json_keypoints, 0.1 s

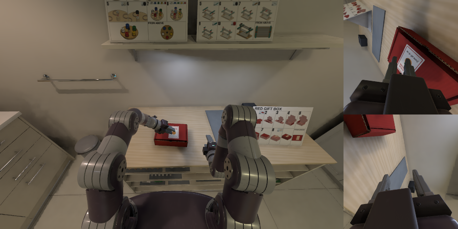R 432 -232 165, 92 -7 -37, 37 -3 93, 60. L 539 -6 135, 14 -73 -67, -12 66 -75, 21. Base. Camera 26 -2 792, 72 0 -69, -1 -100 0
{"right": {"points": [321.0, -223.4, 210.1, 417.0, -231.0, 128.1, 446.8, -233.2, 202.3]}, "left": {"points": [522.0, 82.0, 215.2, 536.2, 7.6, 119.8, 541.2, -19.4, 150.6]}, "base": [0.0, 0.0, 0.000]}

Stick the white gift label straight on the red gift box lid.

{"right": {"points": [319.9, -223.1, 210.5, 416.0, -230.7, 128.6, 445.8, -232.9, 202.8]}, "left": {"points": [520.0, 124.1, 243.6, 532.7, 57.8, 139.1, 540.7, 14.7, 188.1]}}
